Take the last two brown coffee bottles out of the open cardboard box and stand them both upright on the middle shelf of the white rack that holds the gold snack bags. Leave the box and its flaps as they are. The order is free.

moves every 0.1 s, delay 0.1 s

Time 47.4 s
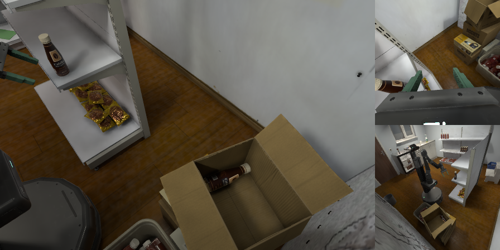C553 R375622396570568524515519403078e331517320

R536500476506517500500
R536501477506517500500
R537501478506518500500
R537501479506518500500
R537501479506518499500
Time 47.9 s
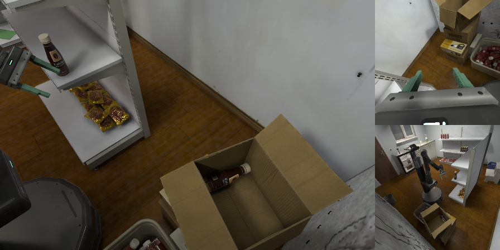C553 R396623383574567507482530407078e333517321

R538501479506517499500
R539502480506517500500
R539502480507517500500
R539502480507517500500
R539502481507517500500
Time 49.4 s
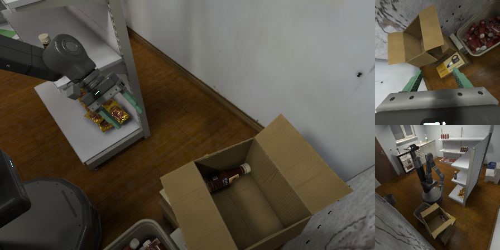C553 R461629350559575470419556482078e366525337

R537506483510515499500
R536506483511515500500
R535506484511515500500
R533506484511514500500
R532506484512514500500
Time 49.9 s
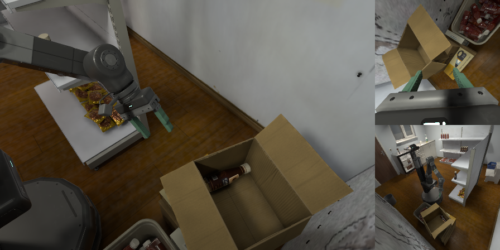C553 R482632341550582471419556518078e382532338

R531506485512513501500
R530507486512513501500
R529507487513513501500
R528506487513513501500
R527506487513512502500
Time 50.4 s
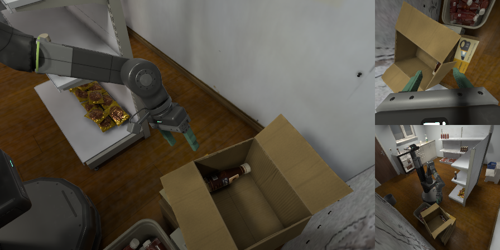C553 R500637333541589479427545551078e396541335

R526506488514511502500
R525506489514511502500
R524505490514511502500
R523505491514511503500
R521505491515510503500
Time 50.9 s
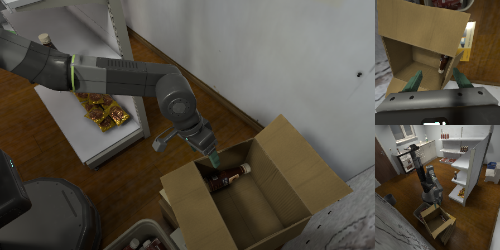C553 R515641327533594496439525576078e410552329

R520505491515510503500
R520505492515510503500
R519509493515509503500
R517514495514507502500
R513523498511505501500
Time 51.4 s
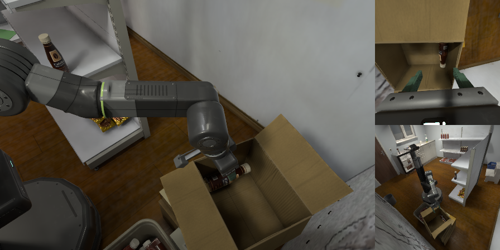C553 R528646322527594519456494590078e424569320

R509531500506503501500
R506535503
R504535504501501500500
R502530504
R501523502500500499500
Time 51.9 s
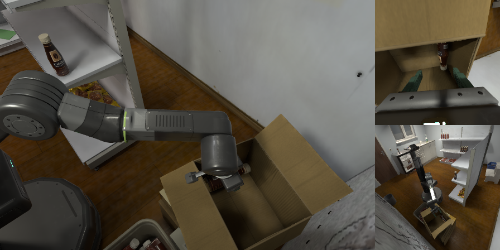C553 R533662323526593526460486591078e429579319

R500512502
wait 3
R499499500
hold
hold
R498498500
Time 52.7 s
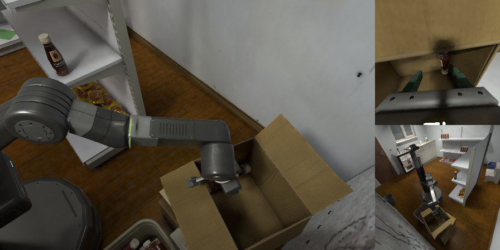C553 R533669324527593526460486591078e430582319

hold
hold
R499499501
hold
R500504502
R501513504
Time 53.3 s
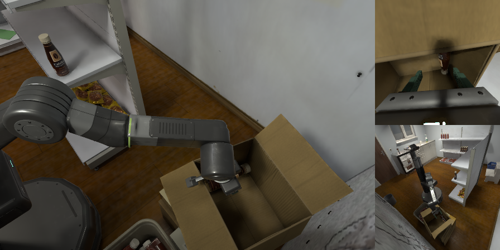C553 R533669324527593526460486591078e431583320

R503522508
R504528510
R504530511
R503528510
R502523508500499500500
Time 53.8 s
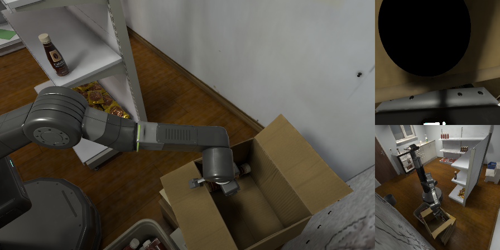C553 R535682329526593526460486591078e434591322

R501516505
R500512502
R499509500
R502505493497500498500
R507498482491500496500
